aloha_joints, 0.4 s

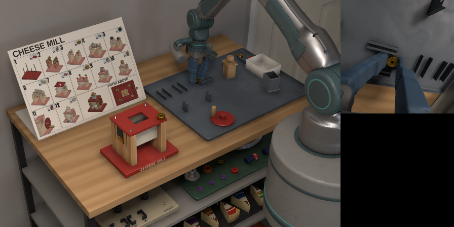R joints 2 57 83 7 41 -10, 668 -3 16, 0 9 -100, -4 100 9, 25. Torso joints 269. Base. Camera -759 1073 1165, 67 -46 -59, -56 -83 1
[0.038, 0.991, 1.442, 0.130, 0.716, -0.178, 0.27, 0.269, 0.000, 0.000, 0.000]

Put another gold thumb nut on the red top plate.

[0.034, 0.948, 1.454, 0.125, 0.749, -0.189, 0.00, 0.269, 0.000, 0.000, 0.000]
